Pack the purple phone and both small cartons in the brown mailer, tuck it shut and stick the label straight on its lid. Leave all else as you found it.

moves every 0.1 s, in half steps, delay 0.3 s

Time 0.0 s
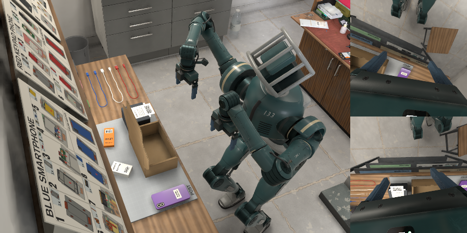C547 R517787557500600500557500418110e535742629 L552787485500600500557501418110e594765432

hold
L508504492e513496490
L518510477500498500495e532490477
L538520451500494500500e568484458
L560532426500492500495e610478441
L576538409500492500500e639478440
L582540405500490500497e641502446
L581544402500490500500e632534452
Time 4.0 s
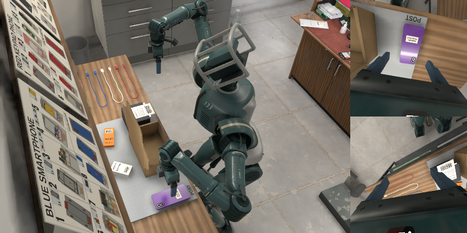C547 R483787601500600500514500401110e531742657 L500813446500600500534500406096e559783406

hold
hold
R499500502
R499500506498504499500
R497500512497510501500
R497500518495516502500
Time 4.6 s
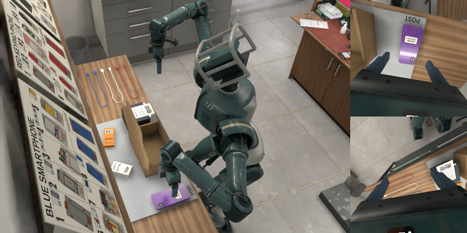C547 R483787601500600500514500401110e532742657 L500813446500600500534500406096e559783406

R495500526493522501500e518520519
R495500533491528500500e522524520
R495502537488532502500e524532526
R494508539487534501500e522542529
R493512543484538497500e520550530
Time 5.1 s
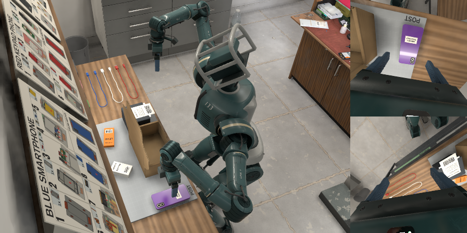C547 R482787607499600495498495400110e535747661 L500813446500600500534500406096e559783406

R493518543483542495500e518558529
R492524538481542494500e514564528
R490530533480542491500e506570527
R489534526479540489500e497574523
R487540516479538484500e488578519
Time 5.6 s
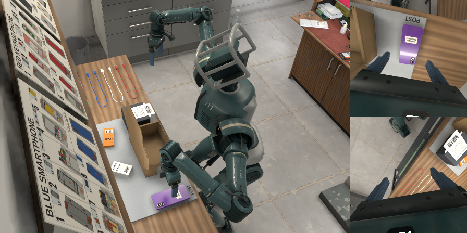C547 R480791617497598480462480409110e540761669 L500813446500600500534500406096e559783406

R484544502479536482500e476578511
R479546489481532479500e463576504
R475546476484528478500e451574496
R472544464488524477500e441570490 Le502500501
R470536452492522477500e434556482
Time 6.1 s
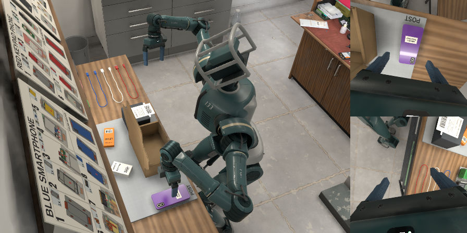C547 R476802620501592461431473433110e535782673 L500813446500600500534500406096e559783406

R468526443497518477500e424542474
R469520436502516479500e420530468
R468512432508516482500e420518463
R468502432513516486500e422504460
R472496433516514489500e427490458
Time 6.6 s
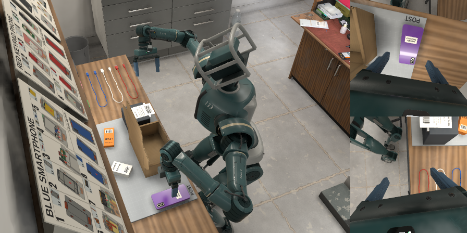C547 R468810607512589455415486449110e517796668 L500813446500600500534500406096e559783406

R476490435518516493500e432480455
R476486440521516496500e437470453
R478484445522516499500e441464450
R481484448523516501500e448458454
R482482455524518504500e457454453
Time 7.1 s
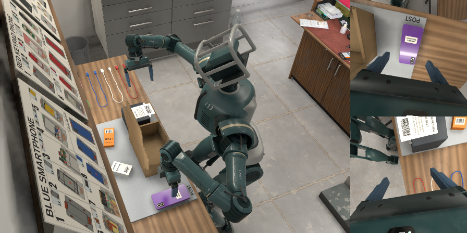C547 R460809589515593468408502461110e497793656 L500813446500600500534500406096e559783406

R486480461524516506500e465454459
R487480468521516507500e473454462
R490480474520516509500e481456468
R490484478518514510500e485462469
R492486483514510508500e489468476
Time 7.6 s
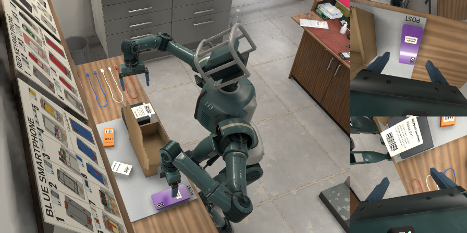C547 R456804578509599487403506477110e486781644 L500813446500600500534500406096e559783406

R494488489510508507500e493474482
R495492491508508506500e496480485
R496494494
R499496497502502501500
hold
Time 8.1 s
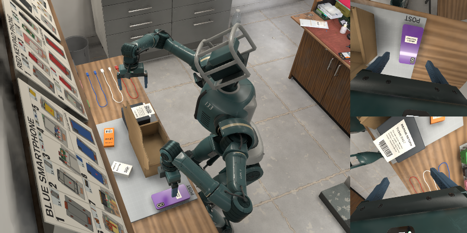C547 R454801574501600499401501488110e484773637 L500813446500600500534500406096e559783406

hold
R490506487494500499495e501494498 L500512500
R479514469487500499481e496492494 L503528499500498500500
R463524440475500498500e486508481 L503550497500494500500
R446532418467498496484e477524468 L503568497500492500500
